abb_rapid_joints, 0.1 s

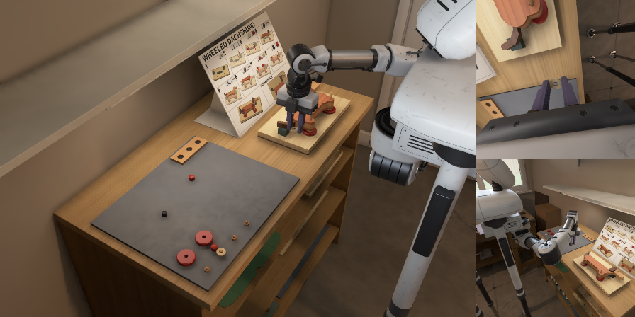R joints 89 99 -75 130 -73 95 -47, 566 -135 136, 0 1 -100, -100 1 0, 23. Torso joints 620. Base. Camera 88 900 956, 42 -64 -64, -84 -54 -1
MoveAbsJ [89.0,98.8,-75.2,129.7,-73.5,95.3,-47.0], vmax, fine, tool0;
g_MoveTo 22.7;
Set_torso [619.7];
Set_base [0.0,0.0,0.0];

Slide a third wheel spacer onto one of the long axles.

MoveAbsJ [94.0,97.7,-75.2,123.2,-75.4,98.0,-58.5], vmax, fine, tool0;
g_MoveTo 12.9;
